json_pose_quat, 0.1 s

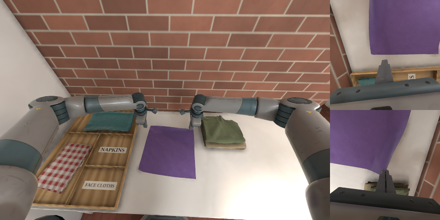R 627 -157 931, 14 0 -99, 99 -1 14, 1. L 633 154 930, 14 0 -99, -99 1 -14, 0. Base. Head 2 45. Camera 138 3 1589, 70 2 -71, 3 -100 0
{"right": {"position": [0.627, -0.157, 0.931], "rotation": [0.048, 0.708, 0.703, 0.049], "gripper": 0.001}, "left": {"position": [0.633, 0.154, 0.930], "rotation": [0.048, -0.703, 0.708, -0.049], "gripper": 0.000}, "base": [0.000, 0.000, 0.000], "head": [0.033, 0.786]}

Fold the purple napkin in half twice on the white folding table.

{"right": {"position": [0.602, -0.156, 0.948], "rotation": [0.061, 0.707, 0.702, 0.063], "gripper": 0.000}, "left": {"position": [0.610, 0.156, 0.945], "rotation": [0.063, -0.702, 0.707, -0.062]}}
